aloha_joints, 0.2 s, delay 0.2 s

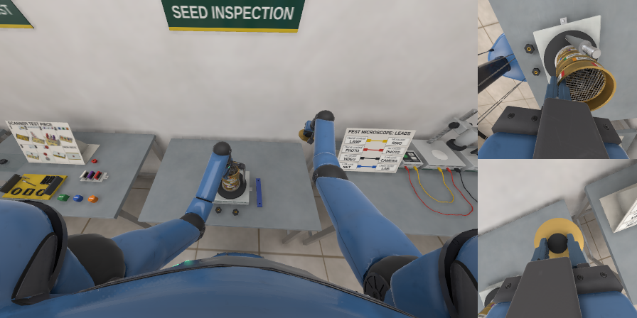R joints 12 49 46 0 -65 0, 796 -364 1092, 49 -10 -87, -20 -98 0, 38. L joints -14 18 89 0 -107 83, 526 101 1004, 0 0 -100, 93 -37 0, 5. Torso joints 840. Base. Camera 104 4 1756, 58 4 -81, 6 -100 0
[-0.251, 0.311, 1.558, 0.000, -1.872, 1.443, 0.06, 0.204, 0.860, 0.798, 0.000, -1.134, -0.001, 0.41, 0.840, 0.000, 0.000, 0.000]

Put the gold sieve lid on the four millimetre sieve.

[-0.250, 0.306, 1.557, 0.000, -1.865, 1.442, 0.00, 0.204, 0.858, 0.803, 0.000, -1.137, -0.001, 0.00, 0.840, 0.000, 0.000, 0.000]
